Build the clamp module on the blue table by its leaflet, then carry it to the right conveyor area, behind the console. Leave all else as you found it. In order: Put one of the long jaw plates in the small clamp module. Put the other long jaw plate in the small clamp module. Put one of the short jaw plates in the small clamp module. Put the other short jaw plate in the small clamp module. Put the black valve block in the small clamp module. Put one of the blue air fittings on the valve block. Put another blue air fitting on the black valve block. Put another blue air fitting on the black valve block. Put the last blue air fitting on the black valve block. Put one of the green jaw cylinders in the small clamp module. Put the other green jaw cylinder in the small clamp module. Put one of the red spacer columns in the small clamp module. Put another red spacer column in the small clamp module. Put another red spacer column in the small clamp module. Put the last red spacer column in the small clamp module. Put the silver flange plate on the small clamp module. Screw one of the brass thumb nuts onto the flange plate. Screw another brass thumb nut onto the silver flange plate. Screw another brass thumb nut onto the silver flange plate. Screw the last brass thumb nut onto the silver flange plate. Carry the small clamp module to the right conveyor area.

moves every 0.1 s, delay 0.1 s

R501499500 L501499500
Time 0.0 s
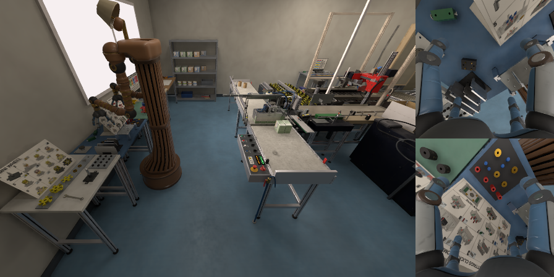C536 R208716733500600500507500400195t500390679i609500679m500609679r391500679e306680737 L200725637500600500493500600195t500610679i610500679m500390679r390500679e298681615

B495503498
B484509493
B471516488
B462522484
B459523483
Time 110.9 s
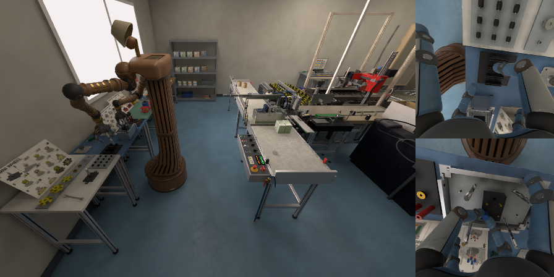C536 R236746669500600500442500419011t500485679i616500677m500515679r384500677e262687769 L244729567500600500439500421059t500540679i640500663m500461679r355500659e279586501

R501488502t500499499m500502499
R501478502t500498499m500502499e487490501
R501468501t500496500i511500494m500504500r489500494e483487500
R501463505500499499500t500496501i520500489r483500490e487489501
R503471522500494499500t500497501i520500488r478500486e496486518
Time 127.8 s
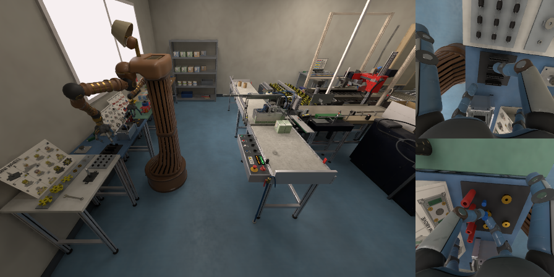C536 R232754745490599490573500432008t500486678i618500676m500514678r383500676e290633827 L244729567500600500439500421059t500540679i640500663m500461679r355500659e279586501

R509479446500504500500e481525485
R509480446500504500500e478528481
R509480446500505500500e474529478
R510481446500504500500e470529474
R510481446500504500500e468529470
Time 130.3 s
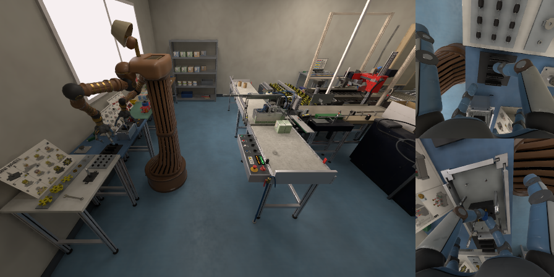C536 R244742668488599492556500417008t500486678i616500677m500514678r384500677e255676778 L244729567500600500439500421059t500540679i640500663m500461679r355500659e279586501

R501499501
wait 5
R501501501
R502503501
R502504502501500501500
R501505502
R501505501
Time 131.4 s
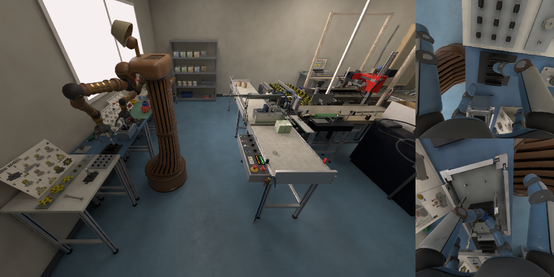C536 R244744669487599493556501417008t500486678i616500677m500514678r384500677e255676777 L244729567500600500439500421059t500540679i640500663m500461679r355500659e279586501

R501505501
R501505501
R501505501
R501504501
hold
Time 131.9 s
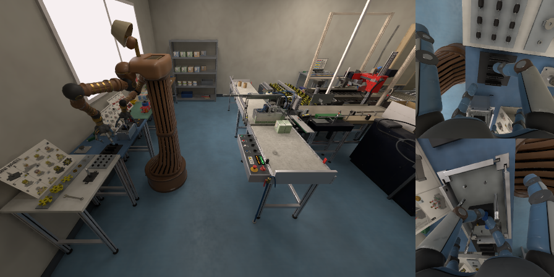C536 R244746669487599493556501417007t500486678i616500677m500514678r384500677e255676777 L244729567500600500439500421059t500540679i640500663m500461679r355500659e279586501

hold
R501501501t500513492m500480488
R501499501t500501500m500499500
Rt500499500m500501500
R501497501t500499499m500501499
R501488501t500498499m500501499
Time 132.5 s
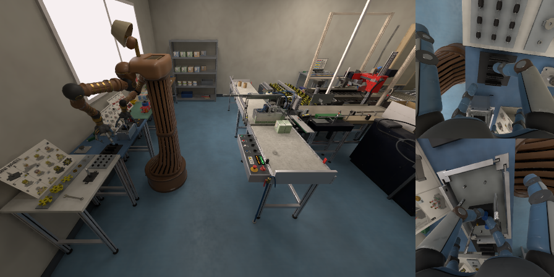C536 R244746669487599493556501417012t500484679i616500677m500516679r384500677e255676777 L244729567500600500439500421059t500540679i640500663m500461679r355500659e279586501

R501476501t500498499m500502499
R501464503t500497500i502500499m500503500r498500499
R499459509500498500500t500497501i516500492m500504501r485500492
R495470528502491499500i519500489r483500491e496476525
R491486549503485499500t500498501i521500486m500502501r483500490e506464545
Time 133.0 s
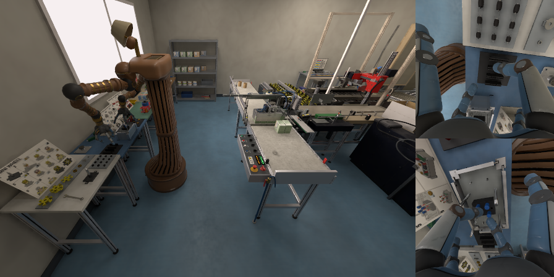C536 R244730671487599493558501419019t500481678i626500673m500519678r376500673e252669782 L244729567500600500439500421059t500540679i640500663m500461679r355500659e279586501

R489501560503482498500i515500489r485500489e514457555
R489510562504482498500i511500491r487500490
R490515560504482498500m500501500
R490517558503482498500r495500496
R490518558502483497500
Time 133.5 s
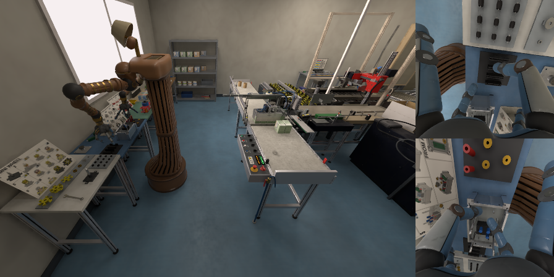C536 R238733704492600496583504444022t500479679i644500659m500521679r356500659e262645810 L244729567500600500439500421059t500540679i640500663m500461679r355500659e279586501

R489518559502483497500i501500499
R489519559502483498500e519465523
R490520557502483498500e516469518
R491523555502483498500e510474512
R491527551502484498500e506483507
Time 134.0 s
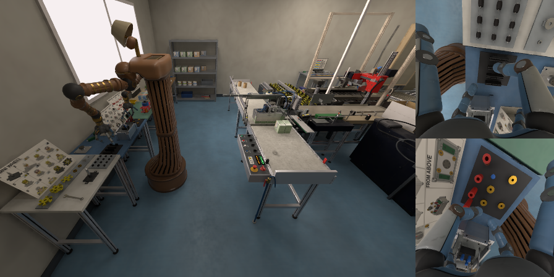C536 R232745736498600498597502475022t500479679i646500658m500521679r355500658e272626822 L244729567500600500439500421059t500540679i640500663m500461679r355500659e279586501

R494532536501489499500e503498502
R497534520501494500500
R499530508
R500522502
R502512500
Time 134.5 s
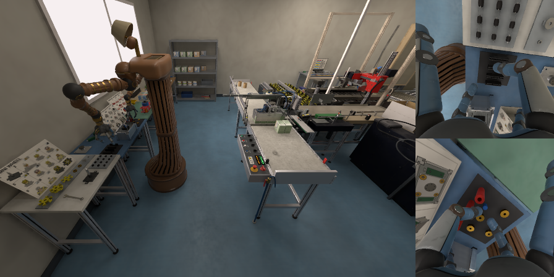C536 R229762750500600500599500490022t500479679i646500658m500521679r355500658e272630821 L244729567500600500439500421059t500540679i640500663m500461679r355500659e279586501

R502503500500500500500
hold
hold
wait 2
R500499499
hold
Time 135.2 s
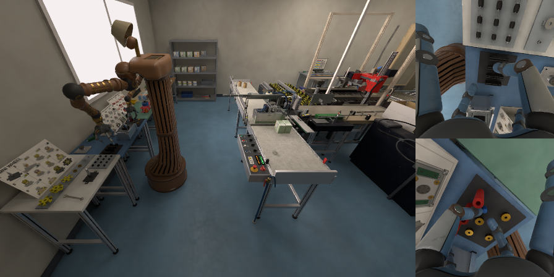C536 R229764750500600500599500490022t500479679i646500658m500521679r355500658e272630821 L244729567500600500439500421059t500540679i640500663m500461679r355500659e279586501

hold
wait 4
R501507500
R501515501
R502517502
R502514502e508518498
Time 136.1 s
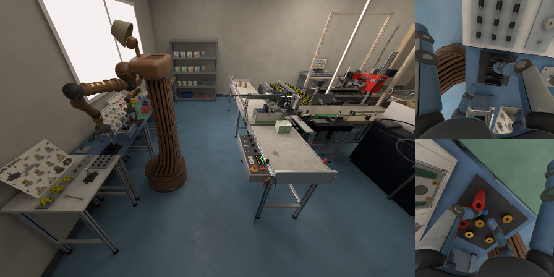C536 R229768750501600500599499490022t500479679i646500658m500521679r355500658e272634820 L244729567500600500439500421059t500540679i640500663m500461679r355500659e279586501

R501507500e510516499
R501501500e503506499
hold
R501500500
Rt500503500m500497500
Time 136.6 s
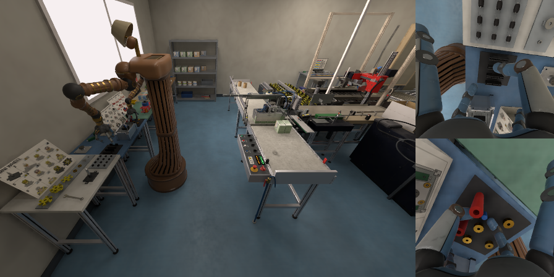C536 R229771750500600500599500490022t500479679i646500658m500521679r355500658e275638820 L244729567500600500439500421059t500540679i640500663m500461679r355500659e279586501

Rt500505500m500495500
Rt500505500m500495500
Rt500505500m500495500
Rt500505500m500495500
Rt500505497m500493496
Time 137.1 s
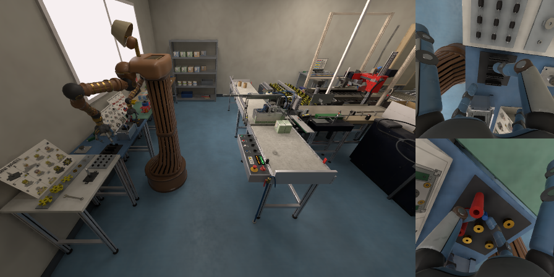C536 R229771750500600500599500490011t500485680i646500658m500516680r355500658e275638820 L244729567500600500439500421059t500540679i640500663m500461679r355500659e279586501

Rt500514491i495500505m500478486r505500504
Rt500523483i492500506m500466474r508500506
Rt500526481i492500506m500463471r508500506
Rt500526482i492500506r508500506
Ri492500506r508500506
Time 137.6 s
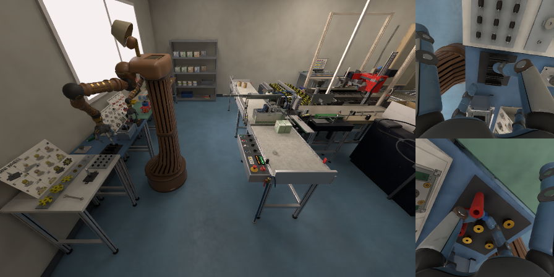C536 R229771750500600500599500490007t500487678i637500665m501514678r363500665e275638820 L244729567500600500439500421059t500540679i640500663m500461679r355500659e279586501

Rt500525483i492500505r508500505
R501498500i492500505r508500505
R501490500i492500505r508500505
R501480500i492500505m499463471r508500505
R501469497500501500500i491500505r509500505
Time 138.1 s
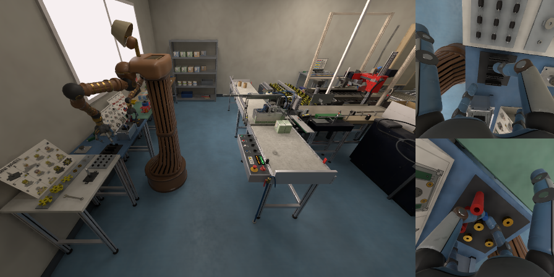C536 R229767750500600500599500490007t500487678i624500673m501514678r376500673e275635821 L244729567500600500439500421059t500540679i640500663m500461679r355500659e279586501

R501462491500503500500i493500504r508500504
R504462473500507500500
R505465457500512500500i497500501r504500501
R505470447500514500500
R506474444500515499500
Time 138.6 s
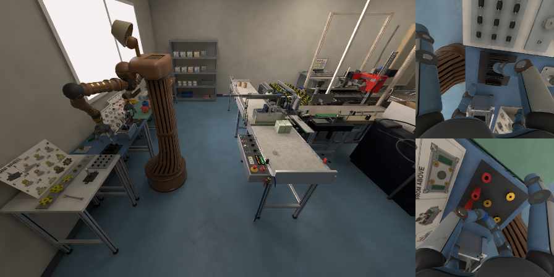C536 R231747733499600500596501473007t500487678i616500677m501514678r385500677e270633819 L244729567500600500439500421059t500540679i640500663m500461679r355500659e279586501

R506476442500516499500e473528474
R506477442500516500500e472532468
R507478442500516500500
R507478442500516500500
R506478442500516500500
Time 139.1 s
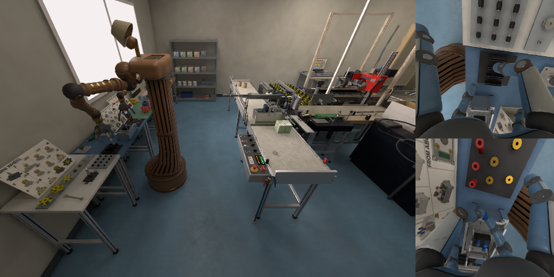C536 R233734701500600500583500445007t500487678i616500677m501514678r385500677e254648802 L244729567500600500439500421059t500540679i640500663m500461679r355500659e279586501

R506478442500516500500
R507480441500516500500
R507484441499516500500
R507495443499515500500
R506509448499514500500
